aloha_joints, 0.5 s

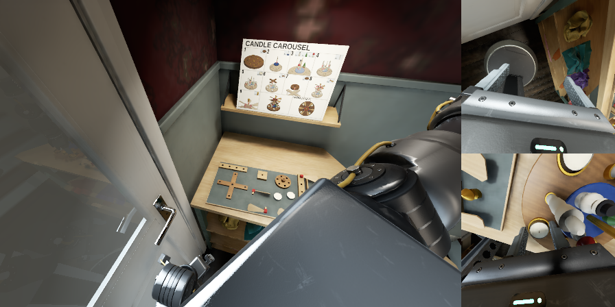R joints 38 101 -130 107 1 -8 -81, 23 -621 45, 0 0 -100, -27 -96 0, 44. L joints -5 5 -55 122 -1 -100 60, 253 -19 60, 13 -22 -97, 7 -97 23, 110. Torso joints 903. Base. Head -38 47. Camera 113 -50 749, 54 -42 -73, -62 -79 0
[-0.087, 0.085, -0.955, 2.124, -0.009, -1.745, 1.053, 1.00, 0.669, 1.764, -2.263, 1.869, 0.016, -0.147, -1.418, 0.40, 0.903, 0.000, 0.000, 0.000, -0.664, 0.814]

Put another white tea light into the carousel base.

[-0.085, 0.083, -0.956, 2.121, -0.009, -1.747, 1.054, 1.00, 0.676, 1.830, -1.918, 2.090, -0.354, -0.287, -1.281, 0.47, 0.903, 0.000, 0.000, 0.000, -0.664, 0.814]
